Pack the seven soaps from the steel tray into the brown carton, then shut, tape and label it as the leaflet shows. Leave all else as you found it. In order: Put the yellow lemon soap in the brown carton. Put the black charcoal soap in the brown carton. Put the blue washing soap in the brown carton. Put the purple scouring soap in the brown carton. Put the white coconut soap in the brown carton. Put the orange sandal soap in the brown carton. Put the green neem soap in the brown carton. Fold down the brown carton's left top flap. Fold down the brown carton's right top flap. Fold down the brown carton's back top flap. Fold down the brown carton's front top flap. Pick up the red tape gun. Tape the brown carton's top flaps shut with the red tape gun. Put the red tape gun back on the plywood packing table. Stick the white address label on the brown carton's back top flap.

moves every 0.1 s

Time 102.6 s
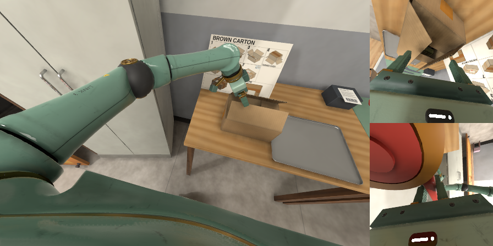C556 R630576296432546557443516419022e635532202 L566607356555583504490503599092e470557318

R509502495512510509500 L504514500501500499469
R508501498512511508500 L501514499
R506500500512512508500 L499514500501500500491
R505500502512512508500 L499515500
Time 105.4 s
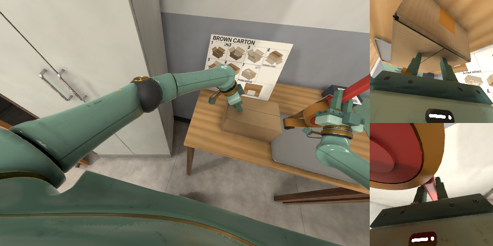C556 R639581334532457584405488530022e629574222 L567622355556583505489502599048e474565314

hold
hold
R490503503501500503500e498503506
R482508507501500504500
R481507507501500503500
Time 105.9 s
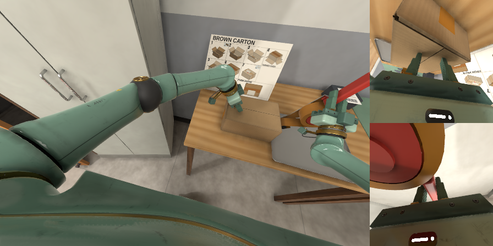C556 R636583336534457584406484530022e628575224 L567622356556583505489502599048e474565314

R486501505
R488490503499500498500
R488480503499499497500
R488475504500499497500
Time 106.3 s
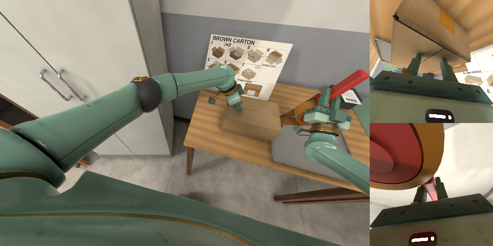C556 R631581338532458585405489531022e628576224 L567622356556583505489502599048e474565314

R487474504500499496500
R484477505499499494500
R481481506498499493500
R477486507498499491500
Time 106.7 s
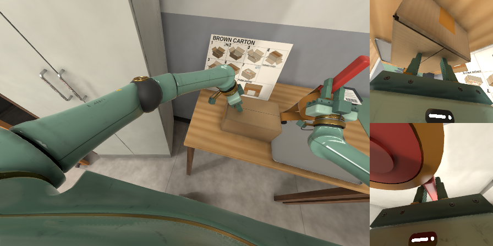C556 R625572340527457586405501531022e629573225 L567622356556583505489502599048e474565314

R475490507498500490500
R473494507497500489500
R472496506497499489500
R472498507497499489500
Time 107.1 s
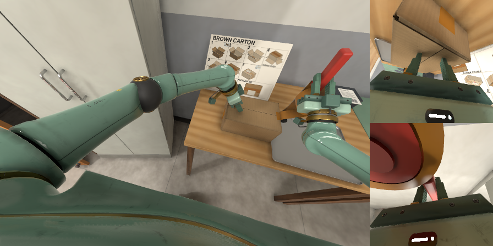C556 R614569343519457588407519530022e628575227 L567622355556583505489502599048e474565314

R473500508497500490500
R472501508497500490500
R470501508497499491500e495505511 L499500499
R468502509498499493500e493507514 L498490500e497491505
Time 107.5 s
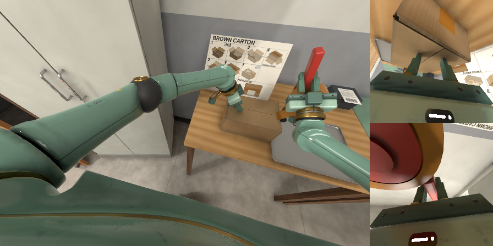C556 R603570346512459591412539529022e626577231 L567622355556583505489502599048e474565314

R467503509498499495500 L495479501
R465505509498499497500 L484473500499499502500
R465507510498500496500 L472474496499498505500
R467508510498500494500 L462477493499497507500
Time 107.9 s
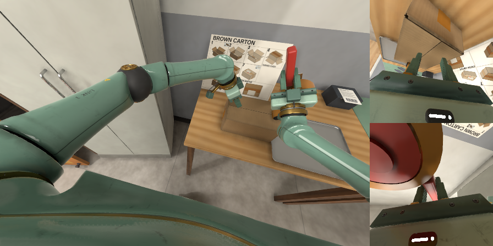C556 R589571350507461592417549527022e622581237 L561613355553585505488502599048e466559319

R468507510497499494500 L456480491498496509500
R467507510497499494500 L451480490498495510500
R465508509498500494500 L449479488498496510500
R463509510498500494500 L448480487498496510500e461472506
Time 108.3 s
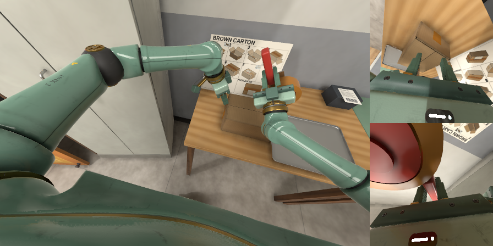C556 R575573355502464593423559525022e616586244 L541604351542591507481501598048e448550325

R462509511497500494500 L448483485498496510482
R462510512497500494500 L449486483497497510500
R462511512498500494500 L449488481497498510500
R461511511498500494500e476508520 L448490480497499509500
